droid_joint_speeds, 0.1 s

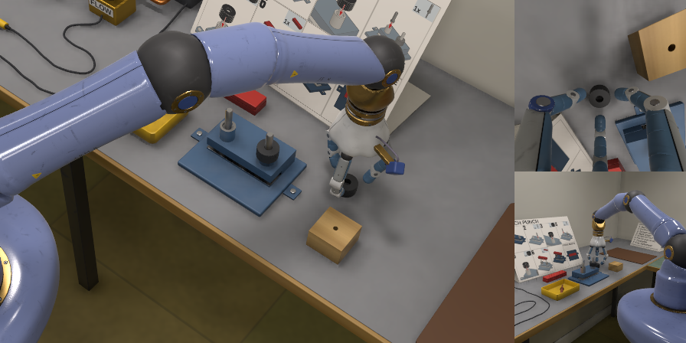R joints 32 61 9 54 -9 66 -152, 607 -291 37, 0 0 -100, -62 79 0, 49, tips 0 -32 146, 28 16 146, -28 16 146. Torso joints 479. Base. Camera -217 -631 1104, 53 33 -78, 60 -79 8

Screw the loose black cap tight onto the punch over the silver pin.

[0.00, 0.09, 0.00, 0.03, -0.01, -0.13, 0.01, 0.70, 0.000, 0.034, -0.012, -0.030, -0.027, -0.011, 0.030, -0.017, -0.011, 0.000, 0.000, 0.000, 0.00]
